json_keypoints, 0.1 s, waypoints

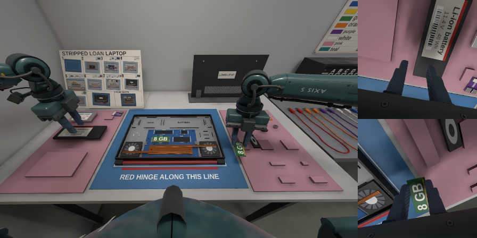R 371 -231 57, -19 -5 -98, -28 -95 10, 27. L 444 364 91, 0 0 -100, 100 -4 0, 33. Base. Head -2 41. Camera 113 -4 401, 75 -3 -66, -4 -100 0
{"right": {"points": [393.5, -224.6, 175.2, 377.9, -208.6, 55.0, 364.6, -253.2, 59.9]}, "left": {"points": [443.6, 364.7, 210.6, 469.8, 363.5, 90.6, 417.4, 365.5, 90.6]}, "base": [0.0, 0.0, 0.000], "head": [-0.041, 0.719]}

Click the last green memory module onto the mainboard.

{"right": {"points": [401.7, -186.7, 176.8, 389.1, -180.4, 57.2, 377.9, -196.9, 59.2]}, "left": {"points": [443.3, 364.5, 210.7, 469.8, 363.5, 90.7, 417.3, 365.7, 90.6]}, "base": [-1.0, -0.1, 0.000], "head": [-0.037, 0.719]}
